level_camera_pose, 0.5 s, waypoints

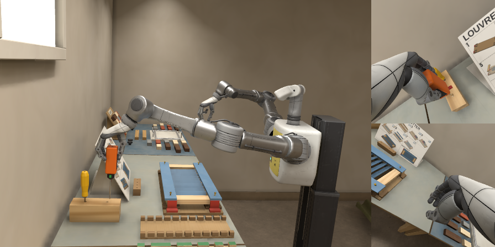R 151 339 2000, 0 100 0, -99 0 -13, 18, tips 16 34 134, 26 68 135, 7 68 135, -11 43 71. L -267 377 1209, 0 100 0, 100 0 9, 36, tips 14 -24 134, 25 -76 135, 6 -77 135, -12 -74 131. Base. Camera 1475, 1 18 98, 100 -6 0
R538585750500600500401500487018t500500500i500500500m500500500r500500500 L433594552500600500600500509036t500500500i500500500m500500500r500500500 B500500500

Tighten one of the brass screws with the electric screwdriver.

Rt500500501i500501500 L480586572501600500591499459021t503459484i498524492m500512496r500505498
